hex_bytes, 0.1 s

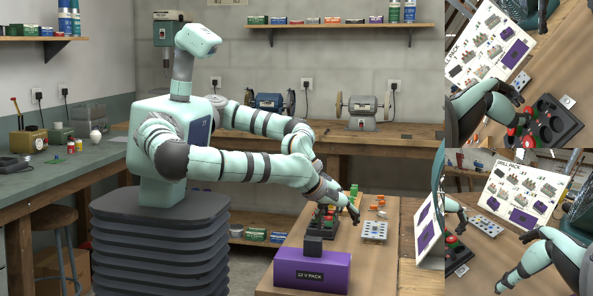R 282 444 1405, 7 86 50, 99 0 -14, 81, tips 13 -10 103, 18 89 104, 3 90 105. L 300 475 1569, 2 100 3, -95 1 32, 21, tips 13 -22 104, 18 -54 105, 3 -57 105. Base. Camera 542, 0 18 98, 100 0 0

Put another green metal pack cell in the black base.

8008008008008008000008008008008008008008008008008008057D9800800800BB18008008008007E9801800800800800800800
